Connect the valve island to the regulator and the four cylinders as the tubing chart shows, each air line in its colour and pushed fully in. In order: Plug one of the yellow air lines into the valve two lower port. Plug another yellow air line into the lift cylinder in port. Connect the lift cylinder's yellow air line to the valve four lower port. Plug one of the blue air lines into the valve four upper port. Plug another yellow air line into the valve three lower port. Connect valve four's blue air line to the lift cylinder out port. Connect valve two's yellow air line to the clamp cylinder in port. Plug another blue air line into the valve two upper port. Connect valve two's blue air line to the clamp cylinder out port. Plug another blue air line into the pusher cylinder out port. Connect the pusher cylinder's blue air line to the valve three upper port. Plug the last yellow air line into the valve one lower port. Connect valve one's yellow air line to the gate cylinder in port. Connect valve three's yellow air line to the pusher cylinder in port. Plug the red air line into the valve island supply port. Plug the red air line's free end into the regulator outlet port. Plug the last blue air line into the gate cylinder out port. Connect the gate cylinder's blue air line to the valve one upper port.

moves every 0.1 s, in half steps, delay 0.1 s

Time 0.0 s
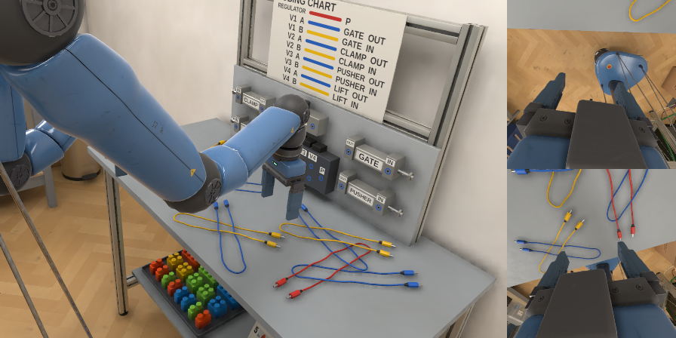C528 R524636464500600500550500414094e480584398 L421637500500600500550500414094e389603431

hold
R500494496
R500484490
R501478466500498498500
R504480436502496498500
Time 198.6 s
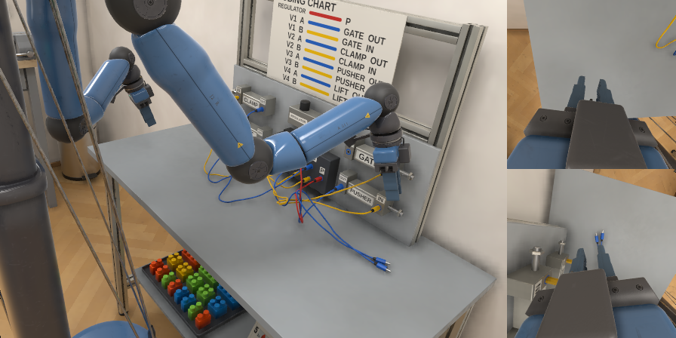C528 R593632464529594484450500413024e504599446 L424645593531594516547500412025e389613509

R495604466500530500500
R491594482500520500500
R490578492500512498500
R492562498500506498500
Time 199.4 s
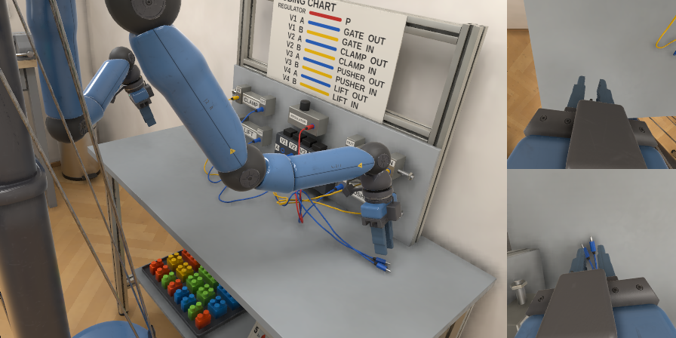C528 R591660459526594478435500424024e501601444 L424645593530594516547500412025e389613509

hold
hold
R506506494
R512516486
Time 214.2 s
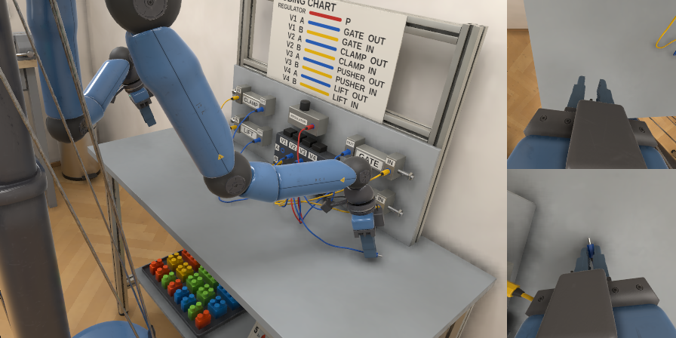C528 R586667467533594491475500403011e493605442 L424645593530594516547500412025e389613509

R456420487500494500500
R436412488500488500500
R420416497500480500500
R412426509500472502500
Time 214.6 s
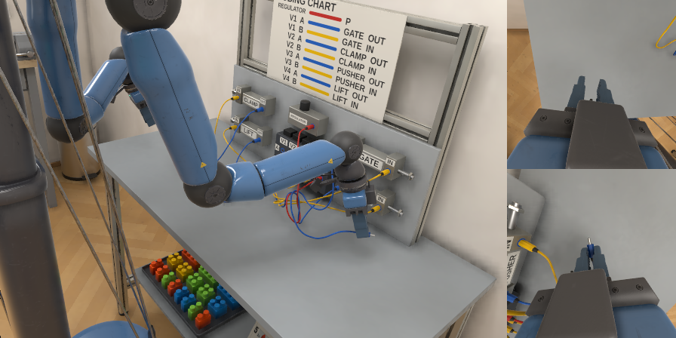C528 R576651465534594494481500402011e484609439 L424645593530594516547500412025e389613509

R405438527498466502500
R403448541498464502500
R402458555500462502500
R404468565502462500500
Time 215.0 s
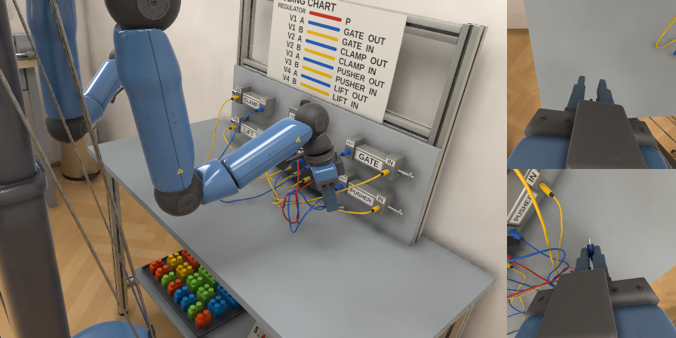C528 R555638471534594502507500400011e471612435 L424645593530594516547500412025e389613509

R406478575500462500500
R409484581500462502500
R417490589500462502500
R421498595502462502500
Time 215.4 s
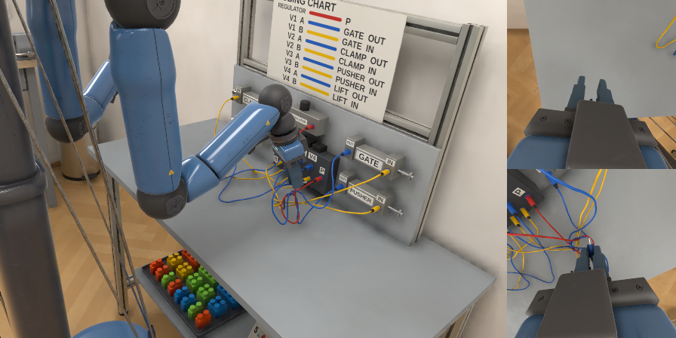C528 R532633491532594512538499408011e463613433 L424645593530594516547500412025e389613509

R429506602502462502500
R437510606502466500500
R446516610502472500500
R454522613500480502500
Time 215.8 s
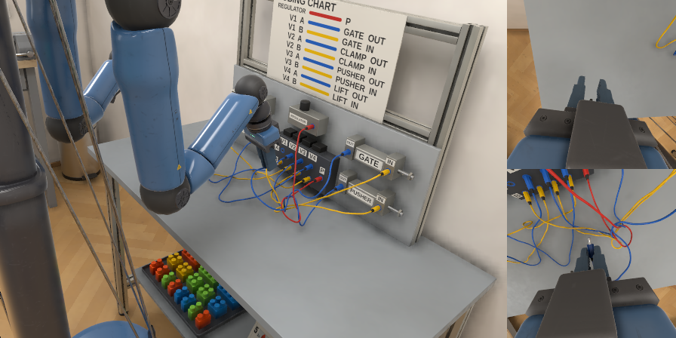C528 R518635514528594520560500420011e465612439 L424645593530594516547500412025e389613509

R468526615500490502500
R484532616502496500500
R502536610
R519536603
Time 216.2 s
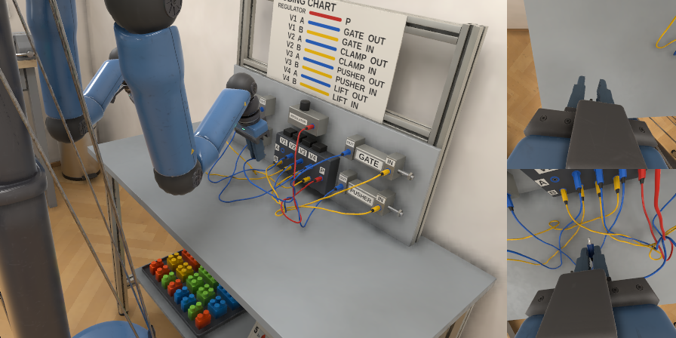C528 R514642538526594521563499423011e469609455 L424645593530594516547500412025e389613509

R533532585
R538526567
R538518551
R535510537
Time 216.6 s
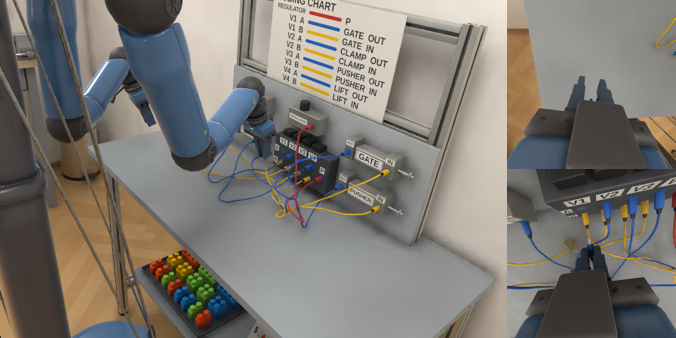C528 R522648554526594521563500423011e475602468 L424645593530594516547500412025e389613509

R525506525
R516502515
hold
R502498502
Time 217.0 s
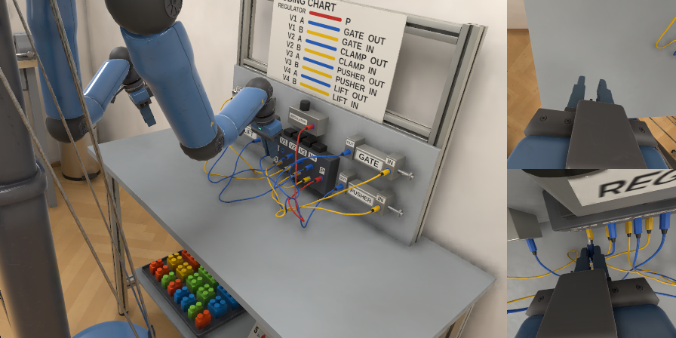C528 R526649557526594522564500423011e478600472 L424645593530594516547500412025e389613509

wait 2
R500500500
R504500502
R506500506
R508498506
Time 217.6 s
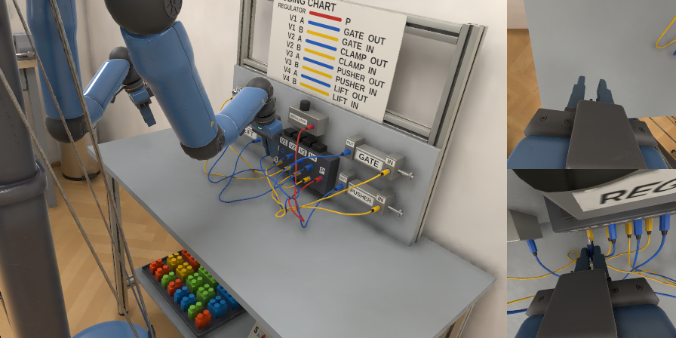C528 R527649558526594522564500423011e478599473 L424645593530594516547500412025e389613509

R510498506
R508498506
R508500506
R508500506
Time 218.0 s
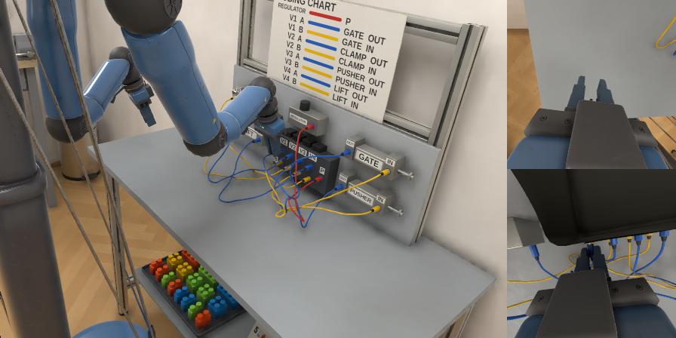C528 R528649559526594522564500423011e479598474 L424645593530594516547500412025e389613509

R508498506
R508498506
R510500508
R512500510
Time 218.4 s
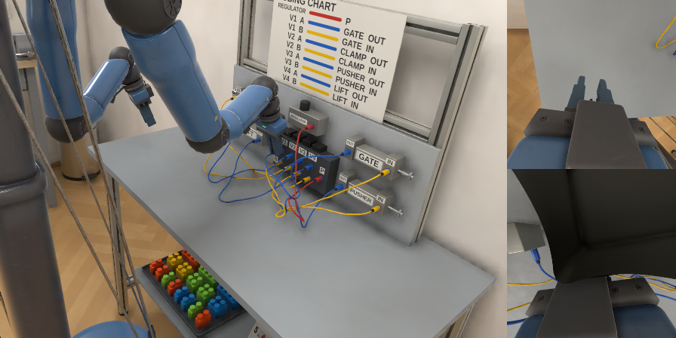C528 R530649560526594521564500423011e481597476 L424645593531594516547500412025e389613509

R512500510
R514500510
R516500513
R520500515
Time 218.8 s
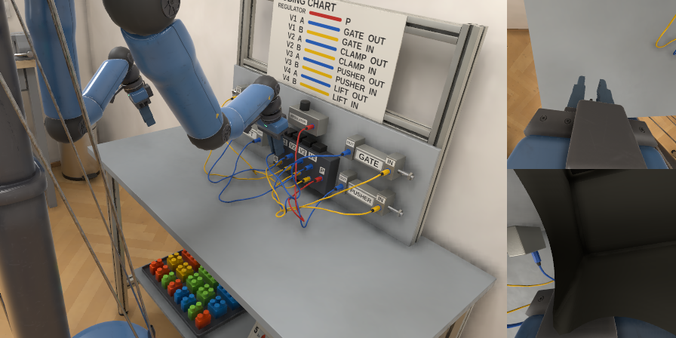C528 R531649561525594521564500423011e482595478 L424644592531594517547500412025e389613509

R518500515
R512500510
R508500508
R504500504
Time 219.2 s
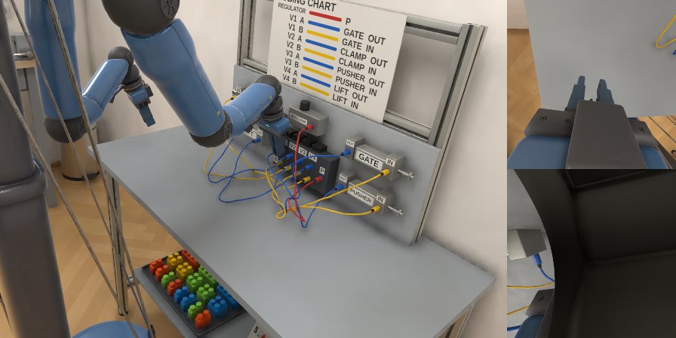C528 R532649562525595521564500423011e482595478 L424644592531594517547500412025e389613509

R502500502
R498500500
R496500498
hold
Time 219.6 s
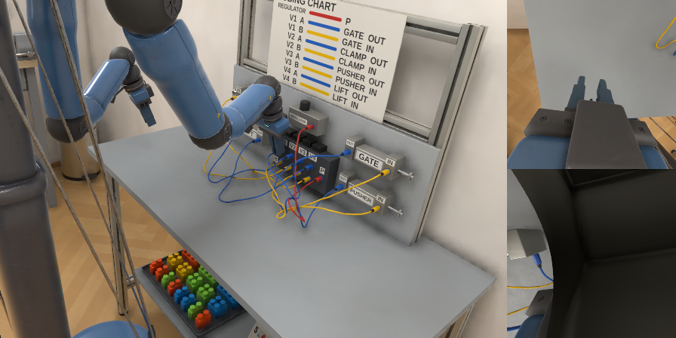C528 R532649562526594522563500423011e481596477 L424645593530594516547500412025e390613509

hold
R496500498498500500514
hold
R496500498500500502500
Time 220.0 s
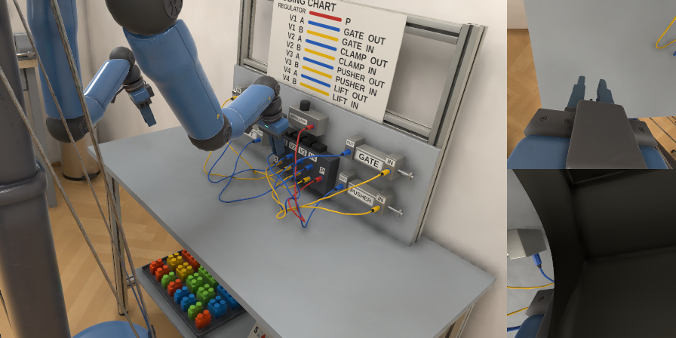C528 R532649562527594521563499423011e481596477 L424645593530594516547500412025e389613509

hold
hold
hold
R500496498
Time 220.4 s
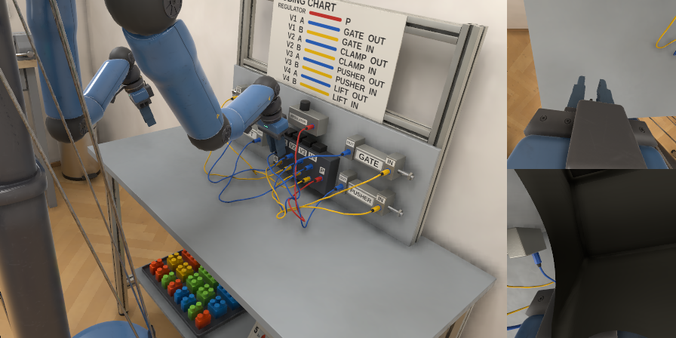C528 R531649561526594522563500423025e481596477 L424645593530594516547500412025e389613509

R496488496
R490476492
R477456477
R463438459500500498540
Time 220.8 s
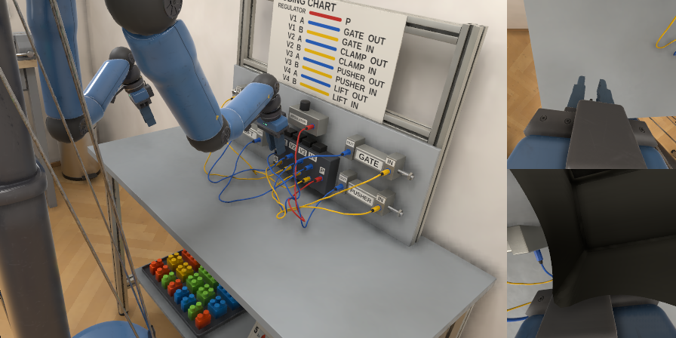C528 R529645560526594522563500423025e480598474 L424645593530594516547500412025e389613509

R450432436500500498540
R441432420500500500540
R435440412500500500540
R433452408502500498533
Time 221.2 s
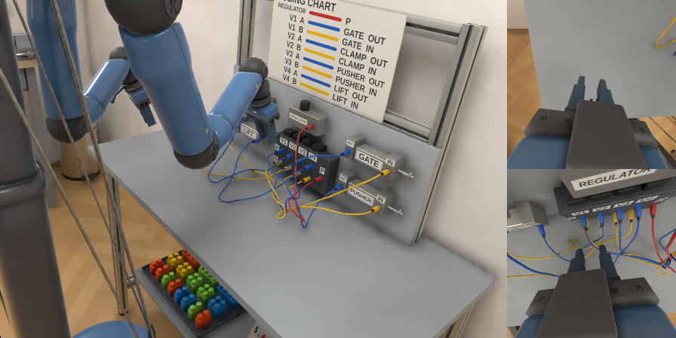C528 R518630545527594523564500423044e472606462 L424645593531594516547500412025e389613509

R433464406502502496500
R435474406504502494500
R441486414504500492500
R448498424504500494500
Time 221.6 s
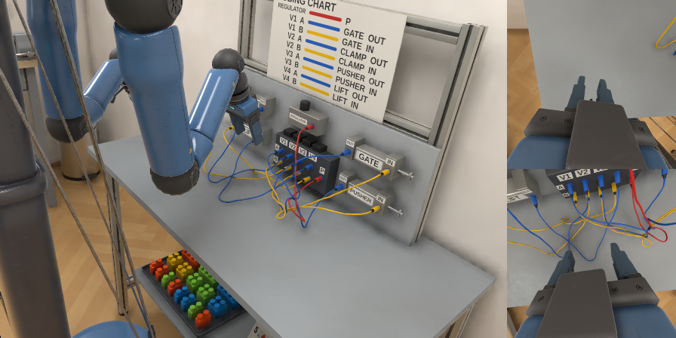C528 R503622525531592526563500423070e463612443 L424645593530594516547500412025e389613509

R460510441502500496500
R471520457500500498500
R483522475
R492518492
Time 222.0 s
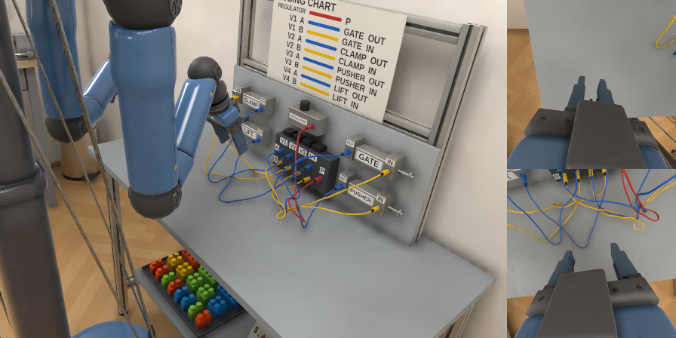C528 R495625513533590527563500423070e459613430 L424645593531594516547500412025e389613509

R498510498500500500500
hold
hold
hold
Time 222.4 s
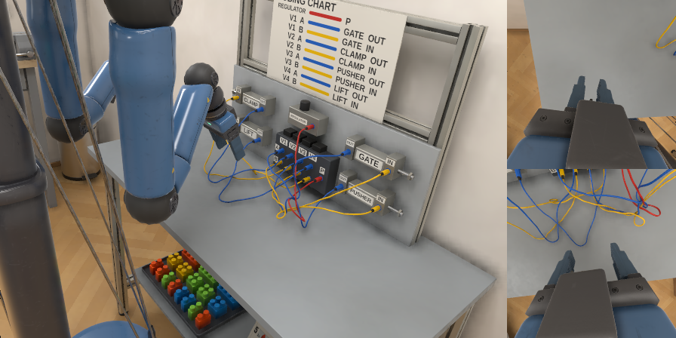C528 R495627512534590527563500423070e458613428 L424645593530594516547500412025e389613509

hold
hold
hold
hold
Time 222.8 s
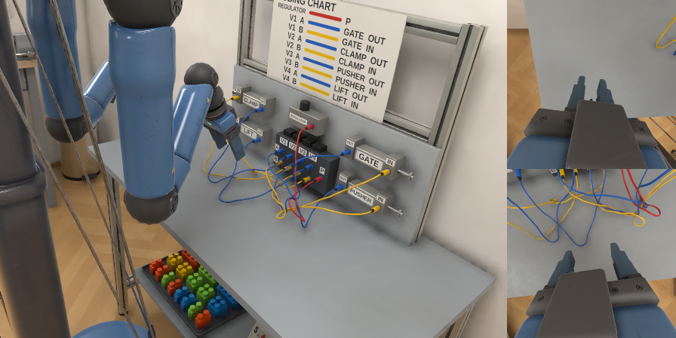C528 R495627512533590527563500423070e458613428 L424645593530594516547500412025e389613509

hold
hold
hold
hold
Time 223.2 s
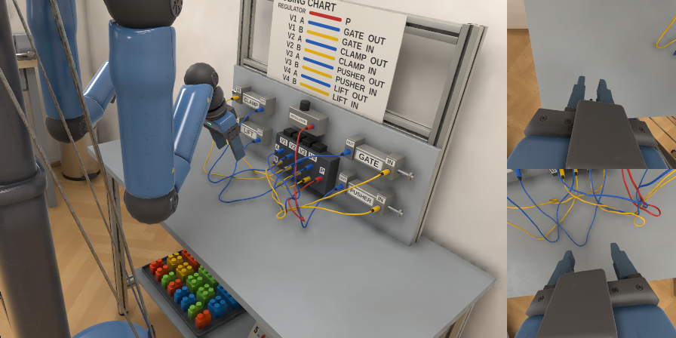C528 R495627512533590527563500423070e458613429 L424645593530594516547500412025e389613509

done
